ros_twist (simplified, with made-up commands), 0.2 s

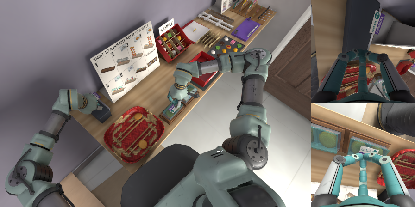R 407 -330 76, -2 3 -100, 3 100 3, 1, tips 0 -9 144, 7 4 144, -7 4 143. L 630 13 100, 23 -39 -89, 80 -45 40, 0, tips 0 5 147, 6 -2 146, -3 -4 147. Base. Camera 109 100 873, 38 -37 -85, -63 -77 5

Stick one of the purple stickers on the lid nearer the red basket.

right_twist: {linear: {x: -0.008, y: 0.003, z: -0.001}, angular: {x: -0.09, y: -0.06, z: 0.06}}
right_gripper: {position: 0.001}
right_thumb: {thumb_x: 0.000, thumb_y: -0.027, thumb_z: 0.018}
right_index: {index_x: 0.030, index_y: 0.015, index_z: 0.024}
right_middle: {middle_x: -0.033, middle_y: 0.021, middle_z: 0.030}
left_twist: {linear: {x: 0.000, y: 0.000, z: 0.000}, angular: {x: 0.00, y: 0.00, z: 0.00}}
left_gripper: {position: 0.040}
left_thumb: {thumb_x: 0.000, thumb_y: 0.000, thumb_z: 0.000}
left_index: {index_x: 0.000, index_y: 0.000, index_z: 0.000}
left_middle: {middle_x: 0.000, middle_y: 0.000, middle_z: 0.000}
cmd_vel: {linear: {x: 0.000, y: 0.000}, angular: {z: 0.00}}
